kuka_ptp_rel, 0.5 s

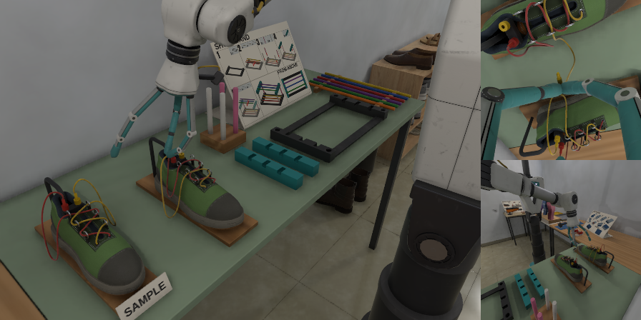R joints 94 27 -110 117 73 -65 -30, 527 33 997, 18 14 -97, -56 83 2, 65, tips 0 -4 199, 6 2 199, -93 53 196. Torso joints 475. Camera -10 487 1419, 51 -67 -54, -80 -61 1

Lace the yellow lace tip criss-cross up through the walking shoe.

PTP_REL {A1 -1.38, A2 6.83, A3 -3.02, A4 0.98, A5 -2.90, A6 9.69, A7 -21.13}
GRIP(63.9)
SET_torso({t1 3.1})
